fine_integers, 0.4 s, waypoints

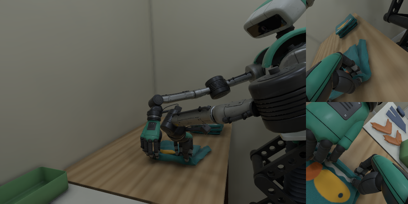R 516 191 829, 1 -13 -99, -11 98 -14, 1, tips 19 42 123, 21 58 126, 4 57 125, -12 51 122, -27 53 109. L 387 191 828, 0 -14 -99, -1 99 -14, 2, tips 14 -40 123, 22 -57 126, 4 -57 125, -12 -52 122, -27 -52 109. Base. Camera 218 871 1160, 40 -90 -15, -92 -40 -6
51604,19098,82887,-1708,31243,-2123,64,1927,4187,12294,2059,5842,12602,386,5660,12501,-1228,5128,12170,-2748,5271,10947,38687,19061,82814,104,-31327,2132,177,1362,-4017,12279,2193,-5688,12587,413,-5701,12542,-1248,-5226,12198,-2717,-5221,10936,0,0,0

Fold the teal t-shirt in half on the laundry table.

51255,19905,82830,-2623,31084,-2138,0,1735,5899,11569,2001,4390,12059,428,5104,12235,-1227,5112,12165,-2740,5268,10948,38321,19016,82768,970,-31392,2274,0,1790,-5912,11484,2053,-4334,11995,443,-5074,12219,-1217,-5037,12115,-2706,-5220,10937,7,1,0
